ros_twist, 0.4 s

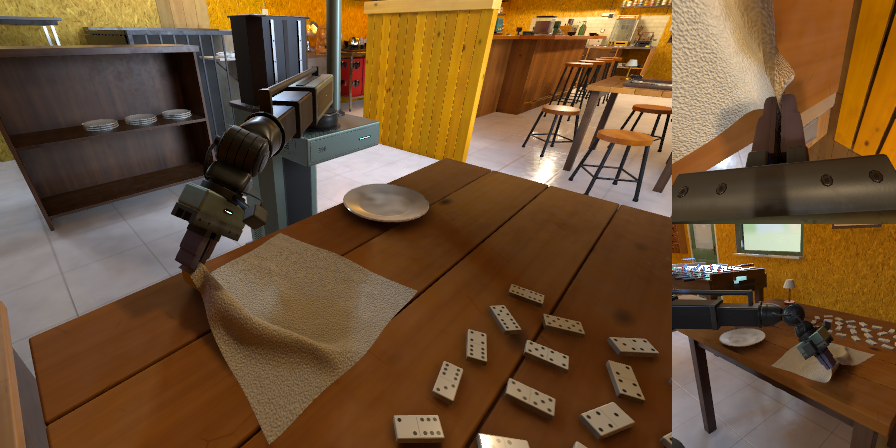R 467 -624 63, 14 -68 -72, 14 -71 69, 2. Camera 906 -750 359, -62 61 -50, 70 71 1

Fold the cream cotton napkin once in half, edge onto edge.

twist: {linear: {x: -0.044, y: 0.201, z: 0.026}, angular: {x: -0.20, y: -0.05, z: 0.00}}
gripper: {position: 0.000}
